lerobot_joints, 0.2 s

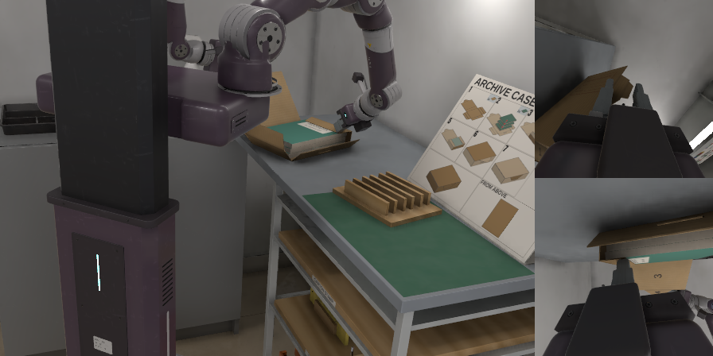R joints 28 56 27 77 85 51 19, 540 -251 62, 50 62 -61, -81 57 -9, 0. L joints 3 50 18 99 -45 -64 106, 604 74 181, 75 -60 -28, 28 -9 96, 37. Torso joints 794. Base. Camera -1028 -680 552, 86 35 -38, 40 -92 5
{"right_j1.pos": 28.4, "right_j2.pos": 55.9, "right_j3.pos": 27.1, "right_j4.pos": 76.9, "right_j5.pos": 84.7, "right_j6.pos": 51.4, "right_j7.pos": 19.3, "right_grip.pos": 0, "left_j1.pos": 2.9, "left_j2.pos": 49.6, "left_j3.pos": 17.7, "left_j4.pos": 99.4, "left_j5.pos": -45.2, "left_j6.pos": -64.3, "left_j7.pos": 105.9, "left_grip.pos": 40, "t1.pos": 793.9, "forward.pos": 0.0, "left.pos": 0.0, "turn_left.pos": 0.0}

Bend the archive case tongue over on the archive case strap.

{"right_j1.pos": 28.3, "right_j2.pos": 56.3, "right_j3.pos": 27.0, "right_j4.pos": 76.6, "right_j5.pos": 84.7, "right_j6.pos": 51.0, "right_j7.pos": 19.5, "right_grip.pos": 0, "left_j1.pos": 2.8, "left_j2.pos": 49.6, "left_j3.pos": 17.8, "left_j4.pos": 99.5, "left_j5.pos": -45.1, "left_j6.pos": -64.4, "left_j7.pos": 105.8, "left_grip.pos": 40, "t1.pos": 793.6, "forward.pos": 0.0, "left.pos": 0.0, "turn_left.pos": 0.0}
